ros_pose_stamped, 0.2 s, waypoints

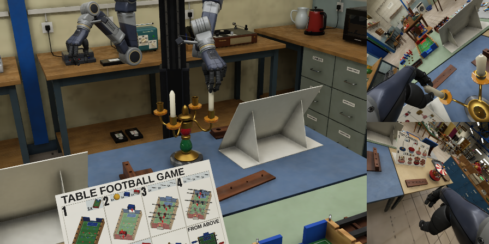R 301 -400 367, 0 0 -100, 88 -47 0, 44, tips 15 17 124, 24 76 125, 6 76 125, -10 41 66, -21 39 60. L 627 155 332, 0 0 -100, -92 -39 0, 11, tips 15 -33 124, 24 -60 125, 6 -59 125, -10 -43 56, -22 -42 51. Base. Camera 2085 65 811, -92 -1 -39, 0 100 -3
right_pose: {position: {x: 0.3014, y: -0.4000, z: 0.3673}, orientation: {x: 0.858, y: 0.514, z: 0.001, w: 0.000}}
right_gripper: {position: 0.0436}
right_thumb: {thumb_x: 0.0150, thumb_y: 0.0173, thumb_z: 0.1244}
right_index: {index_x: 0.0237, index_y: 0.0760, index_z: 0.1252}
right_middle: {middle_x: 0.0064, middle_y: 0.0759, middle_z: 0.1254}
right_ring: {ring_x: -0.0096, ring_y: 0.0407, ring_z: 0.0664}
right_little: {little_x: -0.0214, little_y: 0.0387, little_z: 0.0598}
left_pose: {position: {x: 0.6274, y: 0.1548, z: 0.3318}, orientation: {x: -0.832, y: 0.554, z: 0.000, w: 0.001}}
left_gripper: {position: 0.0113}
left_thumb: {thumb_x: 0.0150, thumb_y: -0.0333, thumb_z: 0.1235}
left_index: {index_x: 0.0242, index_y: -0.0597, index_z: 0.1250}
left_middle: {middle_x: 0.0056, middle_y: -0.0594, middle_z: 0.1248}
left_ring: {ring_x: -0.0101, ring_y: -0.0434, ring_z: 0.0556}
left_little: {little_x: -0.0219, little_y: -0.0416, little_z: 0.0509}
base: {forward: 0.0000, left: 0.0000, turn_left: 0.000}

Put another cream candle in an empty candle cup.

right_pose: {position: {x: 0.3016, y: -0.3999, z: 0.3673}, orientation: {x: 0.858, y: 0.514, z: 0.001, w: 0.001}}
right_gripper: {position: 0.0433}
right_thumb: {thumb_x: 0.0144, thumb_y: 0.0177, thumb_z: 0.1248}
right_ring: {ring_x: -0.0097, ring_y: 0.0407, ring_z: 0.0659}
right_little: {little_x: -0.0212, little_y: 0.0387, little_z: 0.0599}
left_pose: {position: {x: 0.6283, y: 0.1553, z: 0.3260}, orientation: {x: -0.832, y: 0.554, z: 0.000, w: 0.001}}
left_gripper: {position: 0.0000}
left_thumb: {thumb_x: 0.0170, thumb_y: -0.0502, thumb_z: 0.1175}
left_index: {index_x: 0.0217, index_y: -0.0504, index_z: 0.1223}
left_middle: {middle_x: 0.0062, middle_y: -0.0508, middle_z: 0.1210}
left_ring: {ring_x: -0.0102, ring_y: -0.0437, ring_z: 0.0554}
left_little: {little_x: -0.0212, little_y: -0.0408, little_z: 0.0515}
